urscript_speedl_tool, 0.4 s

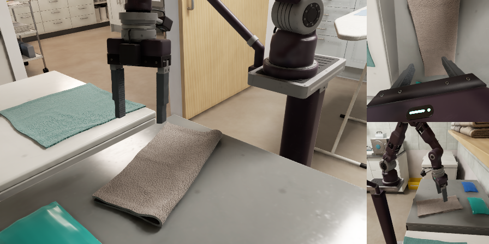R -94 276 560, -5 98 -19, 94 -1 -34, 79. Camera 394, -2 47 88, 100 3 0

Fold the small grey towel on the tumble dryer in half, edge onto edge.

speedl(in_tool([0.089, 0.012, -0.091, 0.11, 0.25, 0.23]), a=5)
rq_move(70)
